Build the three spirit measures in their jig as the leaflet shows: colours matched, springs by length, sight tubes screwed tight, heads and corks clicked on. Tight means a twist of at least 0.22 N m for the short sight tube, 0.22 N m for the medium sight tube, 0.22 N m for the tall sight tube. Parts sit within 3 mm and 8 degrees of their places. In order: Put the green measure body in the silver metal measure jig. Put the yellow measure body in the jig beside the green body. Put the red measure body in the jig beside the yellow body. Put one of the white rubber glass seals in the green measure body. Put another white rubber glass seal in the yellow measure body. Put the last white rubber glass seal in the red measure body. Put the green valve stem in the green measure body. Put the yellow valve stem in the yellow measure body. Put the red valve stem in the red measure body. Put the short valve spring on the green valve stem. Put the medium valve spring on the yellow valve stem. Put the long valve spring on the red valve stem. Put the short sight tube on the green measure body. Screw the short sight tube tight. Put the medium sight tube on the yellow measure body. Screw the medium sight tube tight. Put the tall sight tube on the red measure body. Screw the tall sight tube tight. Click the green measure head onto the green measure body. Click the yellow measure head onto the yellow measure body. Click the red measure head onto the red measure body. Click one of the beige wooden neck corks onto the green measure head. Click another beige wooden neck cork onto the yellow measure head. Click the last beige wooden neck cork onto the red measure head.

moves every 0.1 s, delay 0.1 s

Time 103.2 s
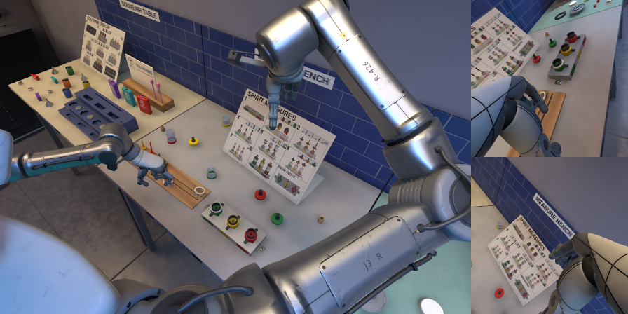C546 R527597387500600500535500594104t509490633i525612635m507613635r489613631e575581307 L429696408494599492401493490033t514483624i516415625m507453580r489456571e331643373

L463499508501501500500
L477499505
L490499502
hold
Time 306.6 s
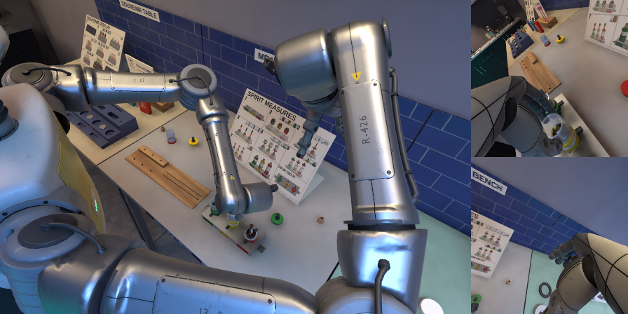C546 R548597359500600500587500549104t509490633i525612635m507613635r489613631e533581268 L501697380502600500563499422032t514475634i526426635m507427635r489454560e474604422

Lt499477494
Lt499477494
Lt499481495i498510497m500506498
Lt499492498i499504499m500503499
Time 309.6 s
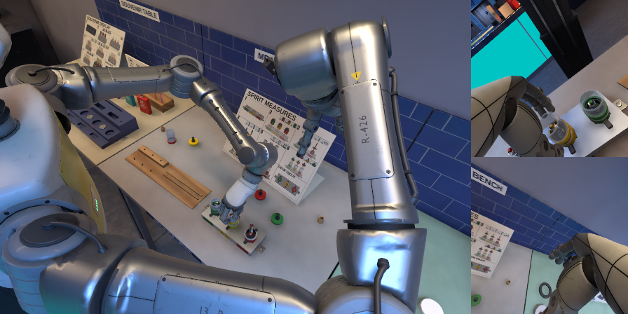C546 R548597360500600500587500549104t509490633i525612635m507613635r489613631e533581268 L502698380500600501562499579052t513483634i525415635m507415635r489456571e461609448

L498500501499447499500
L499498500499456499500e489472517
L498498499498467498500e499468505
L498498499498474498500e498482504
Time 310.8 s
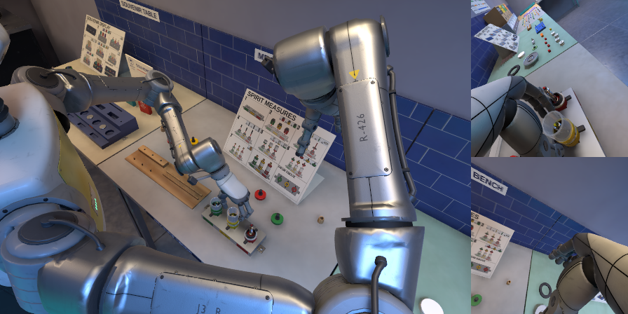C546 R548597360500600500587500549104t509490633i525612635m507613635r489613631e533581268 L502698381498600500411499547052t513483634i525415635m507415635r489456571e430637465

L499499499502446499500
L498499499502451499500e508539453
L498498499502470499500
L499498499502489499500
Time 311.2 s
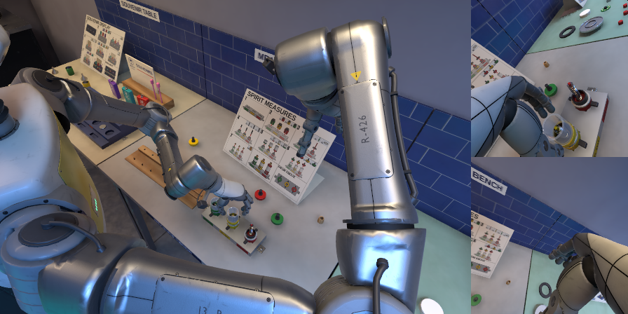C546 R548597359500600500587500549104t509490633i525612635m507613635r489613631e533581268 L502698381499600499403499474052t513483634i525415635m507415635r489456571e429657448

L499499500501498499500
hold
hold
L498499500t500498500i500502500m500502500
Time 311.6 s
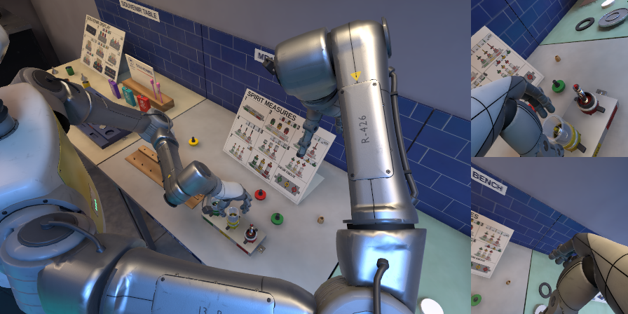C546 R548597360500600500587500549104t509490633i525612635m507613635r489613631e533581268 L502698380500600500406500465052t513483634i525415635m507415635r489456571e429659445

Lt501495500i500505500m500505500
Li500505500
Lt501496500i500505500m500505500
Lt501496500i500505500m500505500
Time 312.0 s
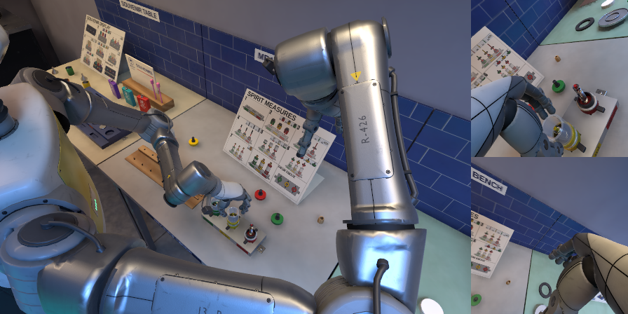C546 R548597359500600500587500549104t509490633i525612635m507613635r489613631e533581268 L502698380500600500406500465044t514480634i525420635m507419635r489456571e429659445

Lt501496500i500505500m500505500
Lt501496500i500505500m500505500
Lt500501500i500501500m500505500
Lm500505500
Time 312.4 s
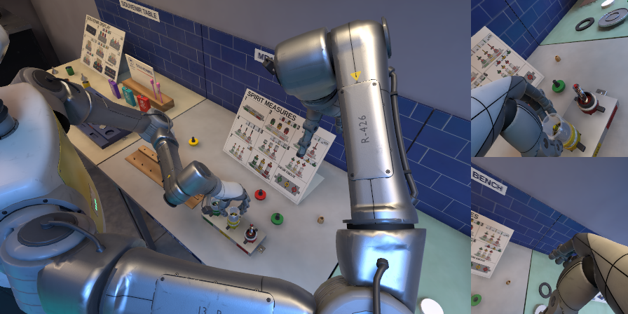C546 R548597359500600500587500549104t509490633i525612635m507613635r489613631e533581268 L502698380500600500406500465036t514477634i526424636m507425635r489456571e429659445

L499499500500502500500t500497500i500502500m499500500
L499499500500503500500t501486498i499507499m500502499r500500499
L499499500500505500500t502478495i499510497m500506497r500500497
L498499500500507500500t502478495i499511497m500508497
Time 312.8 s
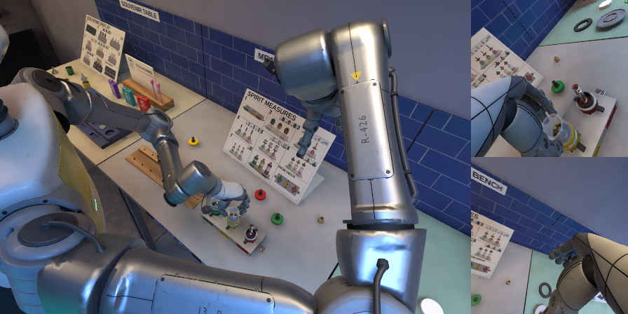C546 R548597359500600500587500549104t509490633i525612635m507613635r489613631e533581268 L502697380500600500406500467035t514477634i526425636m507427635r489456571e429659446

L498499500500511500500t502478495i499512497m499509497r500500497
L499499500500516500500t502479495i498513497r500500497
L499499501500525500500t502477494i498514497m500510497r500500497e498479525
L499499500499533500500t502476493r500500497
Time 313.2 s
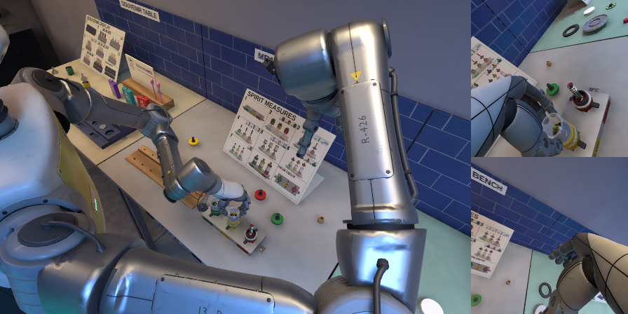C546 R548597359500600500587500549104t509490633i525612635m507613635r489613631e533581268 L502698380499600501402500482033t514476634i526425636m506428635r489456567e429656450

L499500500499542500500t502476493i498514496r500499497e499460536
L498500500499549500500t502476493r500499497
L498500500499553500500t502476494r500499497
L498499500498552501500t502476494r500499498
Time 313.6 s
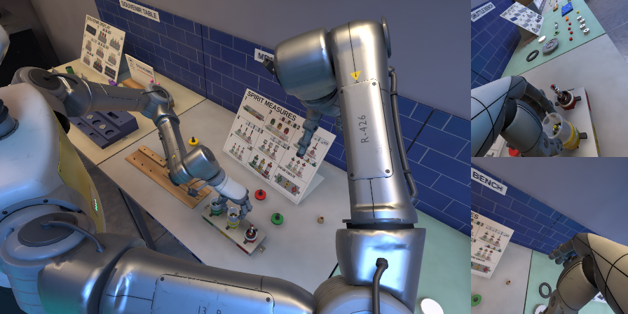C546 R548597360500600500587500549104t509490633i525612635m507613635r489613631e533581268 L502698380500600502407499537032t514475634i526426636m507428635r489455563e430641462

L498499500498547501500t502476494e537423508
L498499500499542501500t502476494r500498499
L498499501499537501500t502476494
L499500503500530501500t502476494e545432470
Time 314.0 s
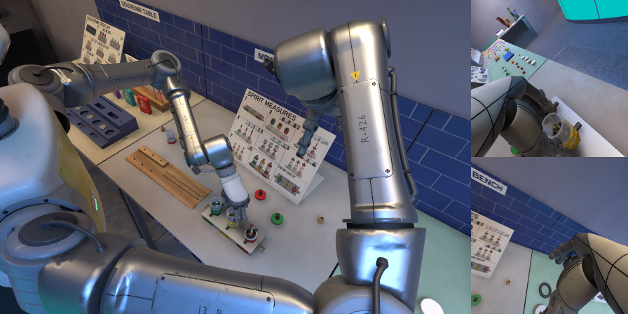C546 R548597360500600500587500549104t509490633i525612635m507613635r489613631e533581268 L502698379501600501452500588032t514475634i526426635m507428635r489454561e443612466

L500500503501525501500t501476494e525473479
L497499500501525501500t501477494e507511492
L495499500500528501500t501477494
L497499502500537501500t501477494
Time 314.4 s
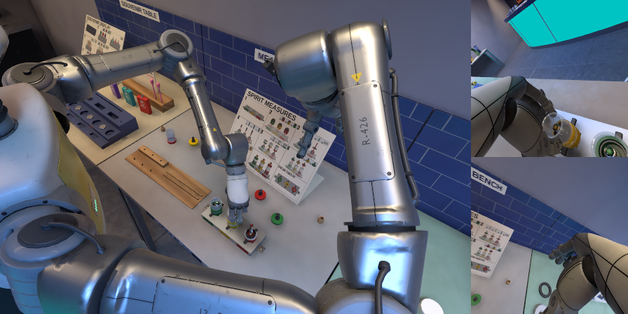C546 R548597359500600500587500549104t509490633i525612635m507613635r489613631e533581268 L502698379501600500490500599032t514475634i526425635m507428635r489453560e453598459

L497500501501547501500t501477494
L497500499501553501500t501477494e525521464
L498500500501554501500t501477494
L498500501501553501500t501477494e530506455
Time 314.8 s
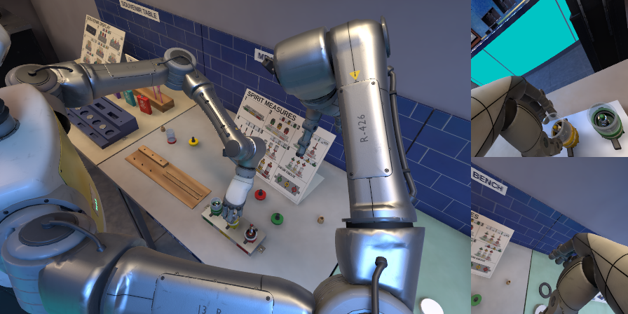C546 R548597360500600500587500549104t509490633i525612635m507613635r489613631e533581268 L501698380501600499549500587032t514475634i526425635m507429635r489453560e458609452

L498500501502553501500t501477494
L498500502502554500500t501477494
L498500502502554500500t501477494e521499458
L498500502502553500500t501477494
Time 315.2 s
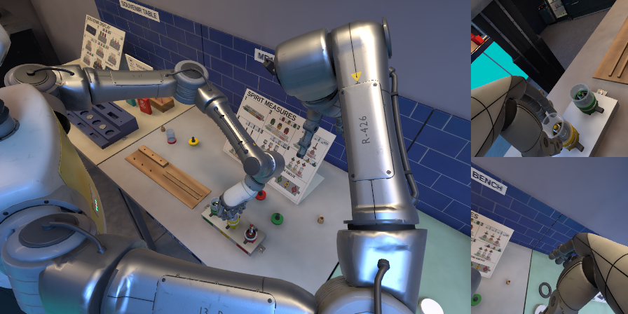C546 R548597359500600500587500549104t509490633i525612635m507613635r489613631e533581268 L501697380500600498595500530032t514475634i526425635m507429635r489453560e467610436

L499500502502553499500t501477494e517488465
L499501502502554499500t501477494
L499500502502554499500t501477494e510487477
L499500501501553500500t501477494
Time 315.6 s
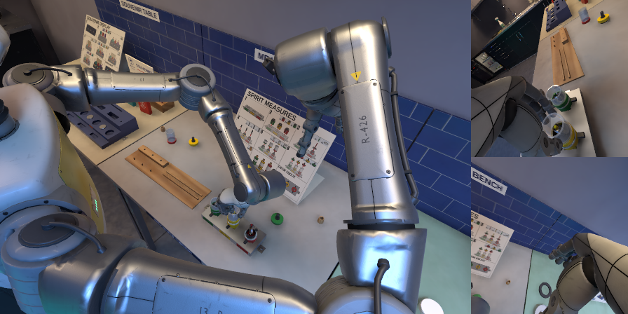C546 R548597359500600500587500549104t509490633i525612635m507613635r489613631e533581268 L501698380500600498590499456032t514475634i526425635m507429635r489453560e473606424

L499500502501548500500t501477494
L498500501501530499500t500477494
L499500501501511499500t500477494
Lt500477494
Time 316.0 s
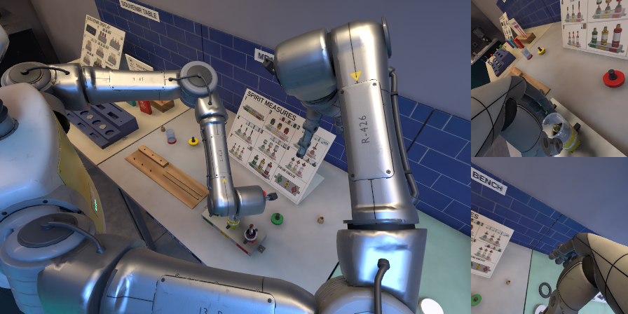C546 R548597359500600500587500549104t509490633i525612635m507613635r489613631e533581268 L501698380499600499547500412032t514475634i526425635m507429635r489453560e475602420

Lt500476494
Lt500483496i499510498m500506498
Lt500495499i500503499m500502499
Lt500501500i500499500m500499500
hold
Li500499500m500499500
Lt500500499i500499500m500499500
Lt500503500i500497500m500496500
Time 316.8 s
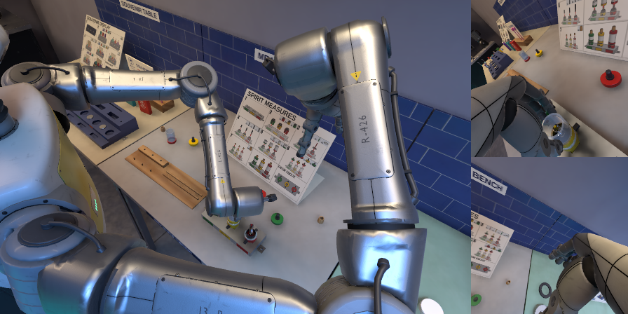C546 R548597359500600500587500549104t509490633i525612635m507613635r489613631e533581268 L501698380500600500546500411036t514478634i526424636m507427635r489453560e475602420

L498499500t499506500i500494500m500490500r500502504
Lt499508500i500493500m500489500r500501505
Lt499504500m500493500r500501506
Lt500501500r500501506
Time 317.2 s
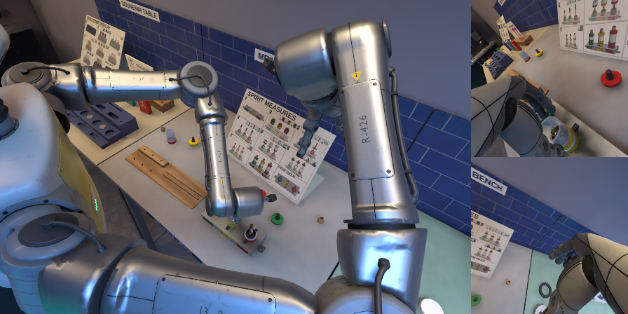C546 R548597359500600500587500549104t509490633i525612635m507613635r489613631e533581268 L501698380500600500546500411051t513484634i526417636m507417635r489454564e475602420

Lt500498500
Lr500502504
L500499500
L500499500500495500500
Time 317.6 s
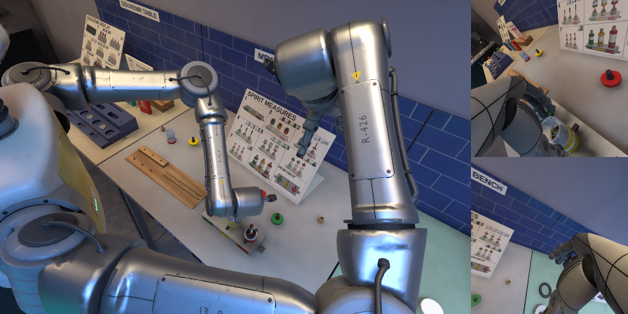C546 R548597359500600500587500549104t509490633i525612635m507613635r489613631e533581268 L501698380500600500546500411051t513483634i526416636m507416635r489456570e475602420

L500499500500475500500e500506498
L499500501500455500500
L499500501500445500500
L498500501500443500500e493513515
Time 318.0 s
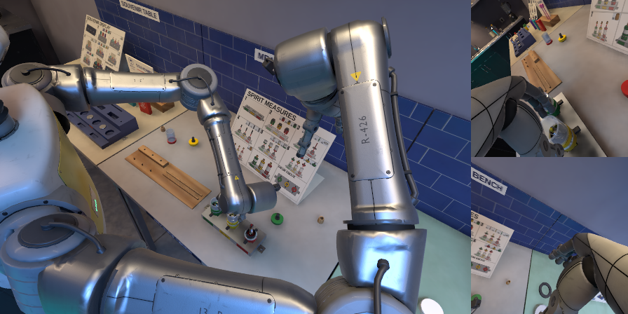C546 R548597359500600500587500549104t509490633i525612635m507613635r489613631e533581268 L502698380500600500578500438051t513483634i526416636m507416635r489457571e475604420

L498499501500442500500
L498499501500442500500e487507528
L498499501499442500500
L498499501499442500500e480503540
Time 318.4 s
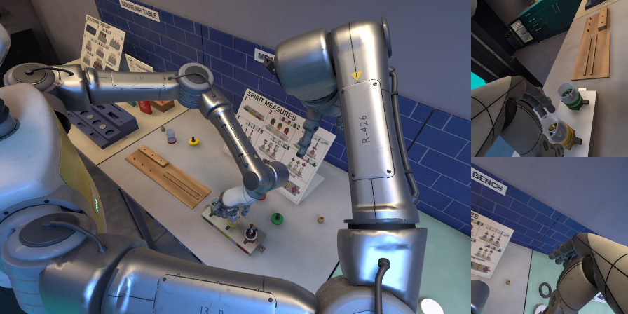C546 R548597360500600500587500549104t509490633i525612635m507613635r489613631e533581268 L502698380500600501599500515051t513483634i526416636m507415635r489457571e471608429

L498499501499442500500
L498499501499443500500e473498544
L498499501499443499500e471493543
L498499501499444499500e474486537
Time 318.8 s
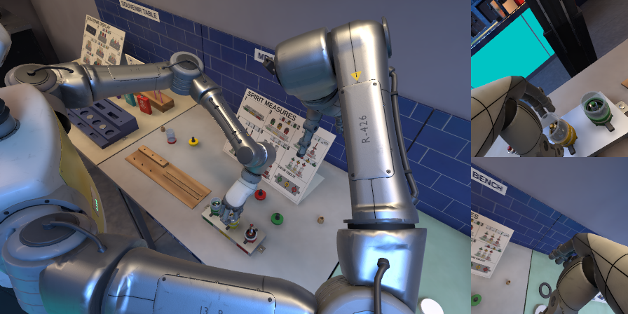C546 R548597360500600500587500549104t509490633i525612635m507613635r489613631e533581268 L502698380500600501557499582051t513483634i526416636m507415635r489457571e462607446

L498498500498452499500e482480526
L499498500498460499500
L500499500499464498500
L499499501499469499500e503469500
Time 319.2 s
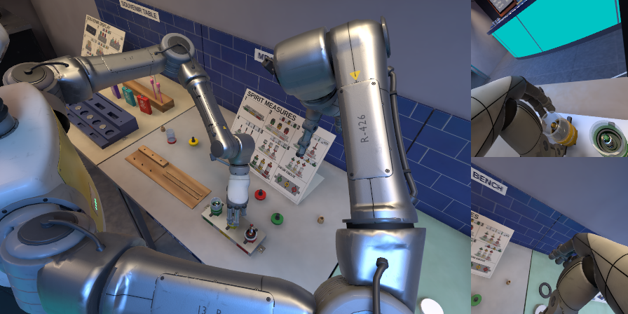C546 R548597359500600500587500549104t509490633i525612635m507613635r489613631e533581267 L502698380499600501495499600051t513483634i526416636m507415635r489457571e455598457

Re501503503 L496498499499476499500e491499510
L494499498499479500500e474535525
L495500499499479499500
L497500501499479499500
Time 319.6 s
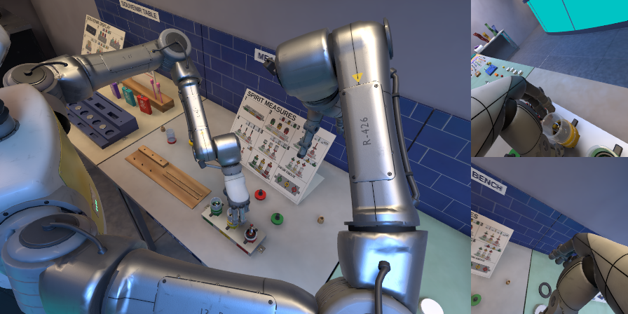C546 R548597359500600500587500549104t509490633i525612635m507613635r489613631e533581268 L502698380499600501461498592051t513483634i526416636m507415635r489457571e452596461

L498500500499474499500
L498500499500461499500
L499500499501449499500
L500499500501443498500
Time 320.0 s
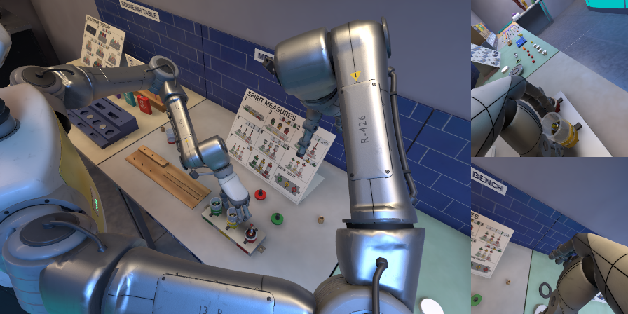C546 R548597360500600500587500549104t509490633i525612635m507613635r489613631e533582268 L501698380498600500424498565051t513483634i526416636m507415635r489457571e437621468

L500499500501442498500e486565467
L499500500501442498500
L499499499501450498500e505542458
L498500499501471499500
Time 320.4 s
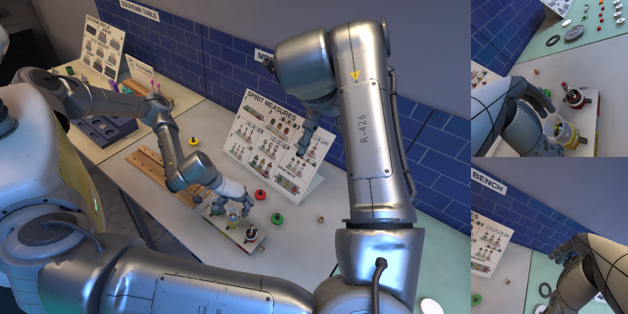C546 R548597360500600500587500549104t509490633i525612635m507613635r489613631e533581268 L502698380499600499401499490051t513483634i526416636m507415635r489457571e429649456

hold
hold
hold
Lt500497500i500503500m500502500
